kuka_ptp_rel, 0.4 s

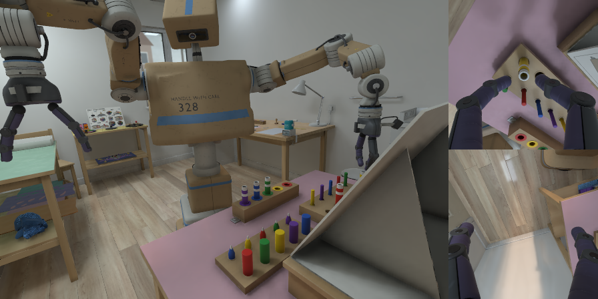R joints 127 -14 105 92 84 33 106, 398 -402 269, 0 0 -100, 0 100 0, 126, tips 0 -74 146, 0 74 147. L joints 118 47 -132 87 -68 18 -78, 422 428 119, 0 0 -100, 91 -42 0, 31, tips 0 24 146, 0 -24 147. Torso joints 455. Base. Camera 940 -156 364, -94 25 -25, 27 96 -6

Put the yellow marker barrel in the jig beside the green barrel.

L: PTP_REL {A1 0.01, A2 -0.13, A3 0.14, A4 0.14, A5 -0.08, A6 -0.01, A7 0.25}
L: GRIP(31.1)
